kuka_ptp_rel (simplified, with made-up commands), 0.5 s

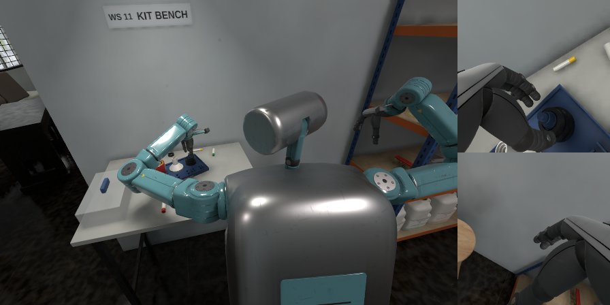R joints 134 89 -62 125 -81 103 -143, 415 -386 223, 0 0 -100, 100 0 0, 96, tips 15 -12 123, 21 106 124, 4 106 125. L joints 98 61 -61 109 56 -95 64, 611 354 75, 0 -1 -100, -90 -43 1, 50, tips 15 -14 124, 23 -80 125, 7 -79 125. Torso joints 104. Base. Camera -272 187 616, 85 -3 -53, -6 -100 -4

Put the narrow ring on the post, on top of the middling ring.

L: PTP_REL {A1 3.78, A2 -5.32, A3 -0.28, A4 -12.49, A5 -5.11, A6 -6.21, A7 3.25}
